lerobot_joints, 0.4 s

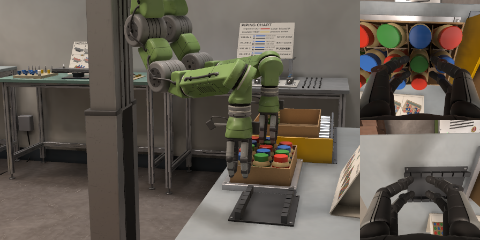R joints 41 -14 40 75 136 125 11, 364 -441 62, 0 0 -100, 9 100 0, 24, tips 19 -20 146, 18 20 146, -18 20 146, -18 -20 147. L joints -30 -2 28 74 137 124 70, 434 -7 54, -1 0 -100, 10 99 0, 44, tips 19 30 146, 18 -30 146, -18 -29 146, -18 29 146. Torso joints 847. Base. Camera 454 -1881 474, -17 97 -19, 99 17 -1
{"right_j1.pos": 40.7, "right_j2.pos": -14.2, "right_j3.pos": 39.7, "right_j4.pos": 75.2, "right_j5.pos": 136.1, "right_j6.pos": 125.0, "right_j7.pos": 10.7, "right_grip.pos": 19, "right_thumb_x.pos": 18.5, "right_thumb_y.pos": -19.9, "right_thumb_z.pos": 146.4, "right_index_x.pos": 18.4, "right_index_y.pos": 19.9, "right_index_z.pos": 146.2, "right_middle_x.pos": -18.4, "right_middle_y.pos": 19.5, "right_middle_z.pos": 146.2, "right_ring_x.pos": -18.4, "right_ring_y.pos": -20.3, "right_ring_z.pos": 146.6, "left_j1.pos": -29.9, "left_j2.pos": -2.0, "left_j3.pos": 28.3, "left_j4.pos": 73.6, "left_j5.pos": 136.7, "left_j6.pos": 124.5, "left_j7.pos": 70.5, "left_grip.pos": 35, "left_thumb_x.pos": 18.8, "left_thumb_y.pos": 29.8, "left_thumb_z.pos": 145.8, "left_index_x.pos": 18.4, "left_index_y.pos": -29.8, "left_index_z.pos": 146.4, "left_middle_x.pos": -18.4, "left_middle_y.pos": -28.9, "left_middle_z.pos": 146.0, "left_ring_x.pos": -18.4, "left_ring_y.pos": 28.9, "left_ring_z.pos": 146.1, "t1.pos": 847.5, "forward.pos": 0.0, "left.pos": 0.0, "turn_left.pos": 0.0}

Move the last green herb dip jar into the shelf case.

{"right_j1.pos": 40.6, "right_j2.pos": -14.2, "right_j3.pos": 39.7, "right_j4.pos": 75.3, "right_j5.pos": 136.0, "right_j6.pos": 125.0, "right_j7.pos": 10.7, "right_grip.pos": 19, "right_thumb_x.pos": 18.5, "right_thumb_y.pos": -19.5, "right_thumb_z.pos": 146.1, "right_index_x.pos": 18.4, "right_index_y.pos": 20.1, "right_index_z.pos": 146.2, "right_middle_x.pos": -18.4, "right_middle_y.pos": 19.8, "right_middle_z.pos": 146.3, "right_ring_x.pos": -18.4, "right_ring_y.pos": -20.6, "right_ring_z.pos": 145.8, "left_j1.pos": -19.5, "left_j2.pos": -10.8, "left_j3.pos": 37.1, "left_j4.pos": 79.3, "left_j5.pos": 130.1, "left_j6.pos": 134.5, "left_j7.pos": 53.7, "left_grip.pos": 36, "left_thumb_x.pos": 18.9, "left_thumb_y.pos": 30.2, "left_thumb_z.pos": 146.8, "left_index_x.pos": 18.4, "left_index_y.pos": -30.8, "left_index_z.pos": 146.4, "left_middle_x.pos": -18.4, "left_middle_y.pos": -29.7, "left_middle_z.pos": 147.0, "left_ring_x.pos": -18.4, "left_ring_y.pos": 30.4, "left_ring_z.pos": 146.1, "t1.pos": 847.5, "forward.pos": 0.0, "left.pos": 0.0, "turn_left.pos": 0.0}
